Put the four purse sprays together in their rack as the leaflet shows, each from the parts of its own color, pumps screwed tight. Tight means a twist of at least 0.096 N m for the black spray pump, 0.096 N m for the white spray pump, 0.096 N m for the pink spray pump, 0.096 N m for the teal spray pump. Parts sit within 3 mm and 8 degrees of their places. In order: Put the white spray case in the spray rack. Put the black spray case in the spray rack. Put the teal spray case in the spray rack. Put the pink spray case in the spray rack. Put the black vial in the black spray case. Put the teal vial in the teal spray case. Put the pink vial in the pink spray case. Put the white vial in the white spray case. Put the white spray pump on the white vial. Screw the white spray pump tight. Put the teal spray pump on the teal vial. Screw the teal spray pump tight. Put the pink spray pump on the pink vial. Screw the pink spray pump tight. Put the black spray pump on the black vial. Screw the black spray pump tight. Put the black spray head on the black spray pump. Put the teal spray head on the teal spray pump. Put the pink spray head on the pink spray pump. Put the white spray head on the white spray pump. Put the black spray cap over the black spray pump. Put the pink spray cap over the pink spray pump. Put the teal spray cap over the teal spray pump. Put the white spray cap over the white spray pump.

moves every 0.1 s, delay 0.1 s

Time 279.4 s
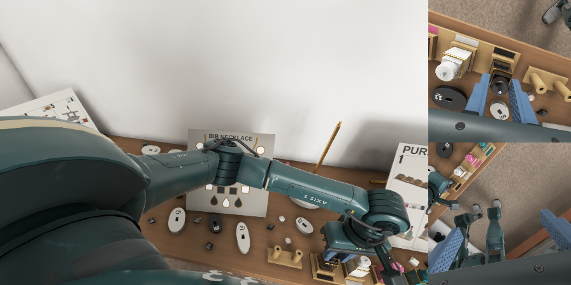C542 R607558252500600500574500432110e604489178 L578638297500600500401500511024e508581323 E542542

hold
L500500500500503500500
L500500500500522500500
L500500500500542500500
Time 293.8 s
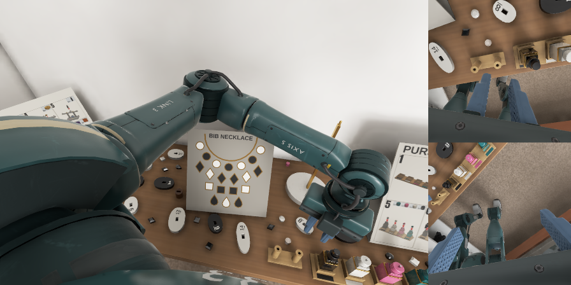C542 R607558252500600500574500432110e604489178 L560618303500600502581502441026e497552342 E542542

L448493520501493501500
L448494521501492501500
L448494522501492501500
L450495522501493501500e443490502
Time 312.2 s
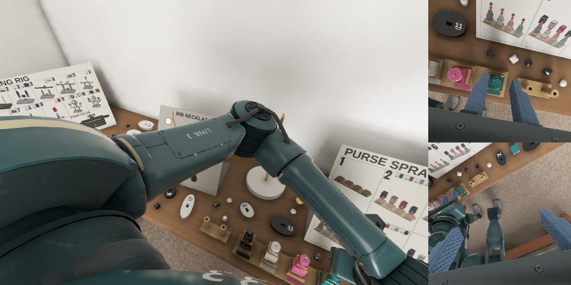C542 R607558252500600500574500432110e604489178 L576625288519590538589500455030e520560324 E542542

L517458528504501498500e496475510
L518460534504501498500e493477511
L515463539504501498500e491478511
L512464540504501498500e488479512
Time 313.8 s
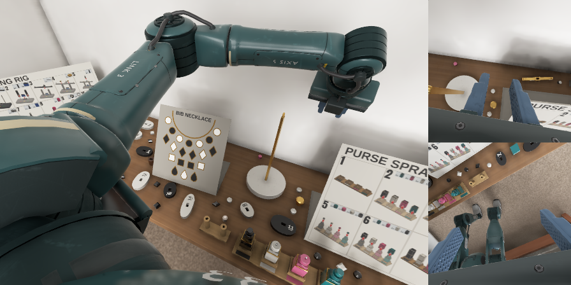C542 R607557252500600500574500432110e604488178 L577572362531581550585500448030e488531346 E542542

L473498545500502500500
L472503544500502500500
L470510542499503501500
L469516540498503501500
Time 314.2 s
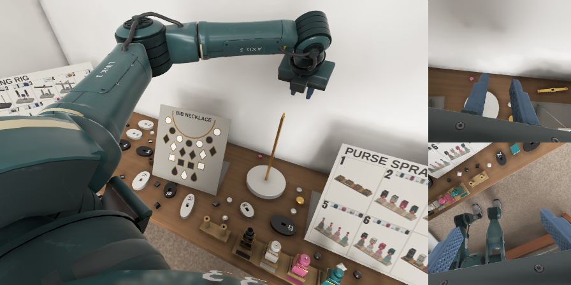C542 R607557252500600500574500432110e604488178 L565572382532581549583500445030e474532349 E542542

L470525536498502501500
L473533532498502502500
L479541524498503502500
L483548518498503502500
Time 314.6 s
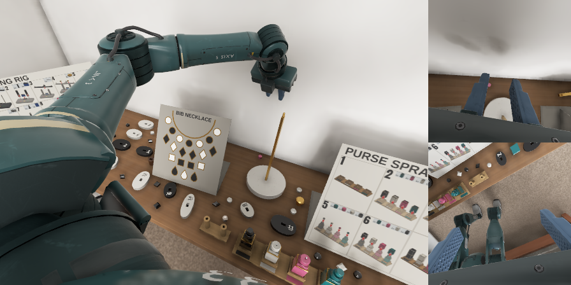C542 R607557252500600500574500432110e604488178 L553584397532583545581500441030e464538350 E542542

L488551510497503502500
L494553505497503502500
L500555500497503502500
L503555497497503503500
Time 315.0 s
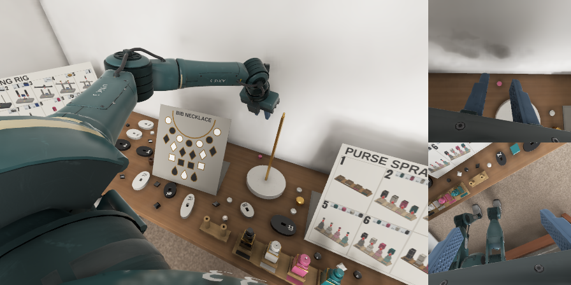C542 R607557252500600500574500432110e604488178 L549607401532586539578500438030e463546349 E542542

L506553495497503503500
L507553493497503503500
L508548493497503502500
L507542493497503502500
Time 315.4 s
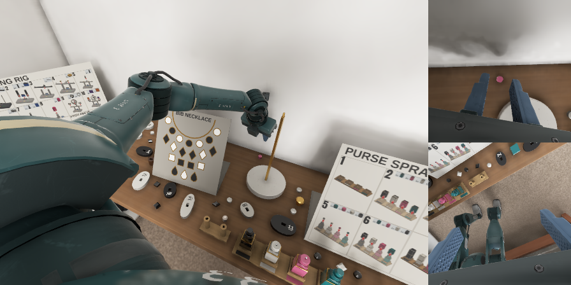C542 R607557252500600500574500432110e604488178 L552633399529590533575500434030e473559347 E542542

L505523496
L502507498
hold
hold
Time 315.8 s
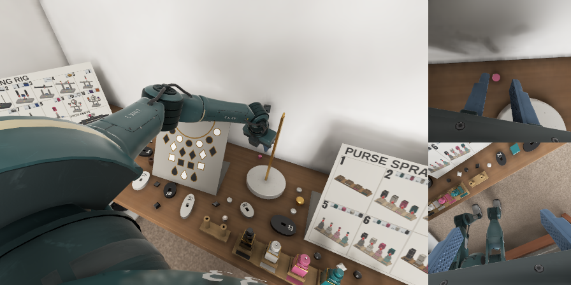C542 R607557252500600500574500432110e604488178 L553639397529590531574500433030e476562346 E542542

hold
hold
hold
L500499501
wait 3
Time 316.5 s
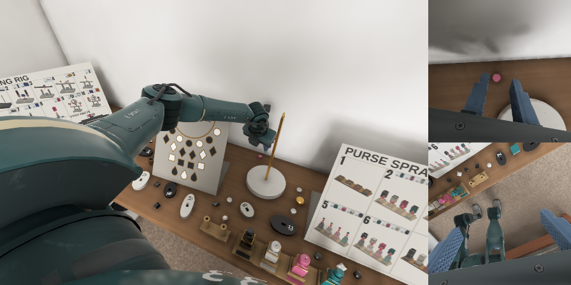C542 R607557252500600500574500432110e604488178 L553639398529590531574500433030e476562346 E542542

L502515502
L503530504500500501500
L503534503
L502528503
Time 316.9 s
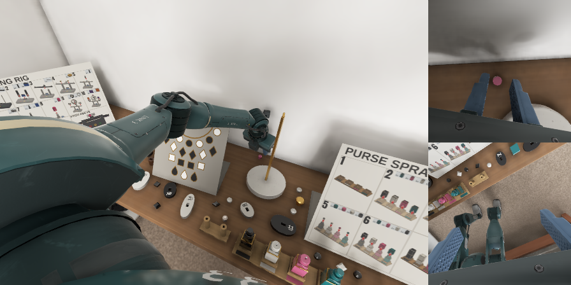C542 R607557252500600500574500432110e604488178 L554647399528591531574500433030e480566344 E542542

L500519501
L500509501
L501503501
L500501500
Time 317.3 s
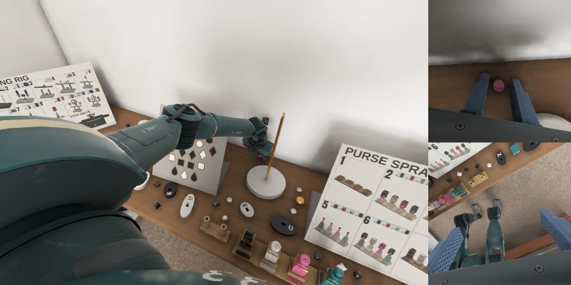C542 R607557252500600500574500432110e604488178 L554654400528591531574500433030e486571341 E542542

hold
L500500500500501500470
L500500500
hold
